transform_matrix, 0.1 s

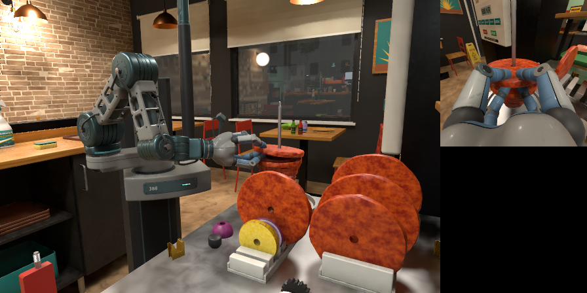R 301 309 197, 3 100 -9, 70 -9 -71, 19, tips 0 -19 155, 19 0 156, 0 20 156, -20 0 156. Base. Camera 1122 -96 382, -93 31 -19, 32 95 -3
matrix: 0.711 0.702 0.032 0.301 0.042 -0.088 0.995 0.309 0.702 -0.707 -0.092 0.197; gripper: 0.019; thumb: 0.000 -0.019 0.155; index: 0.019 0.000 0.156; middle: 0.000 0.020 0.156; ring: -0.020 0.000 0.156
base: 0.000 0.000 0.000

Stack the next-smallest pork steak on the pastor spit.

matrix: 0.711 0.702 0.032 0.300 0.042 -0.088 0.995 0.309 0.702 -0.707 -0.092 0.198; gripper: 0.005; thumb: 0.000 -0.006 0.148; index: -0.003 0.000 0.143; middle: -0.001 -0.003 0.142; ring: 0.003 0.000 0.143
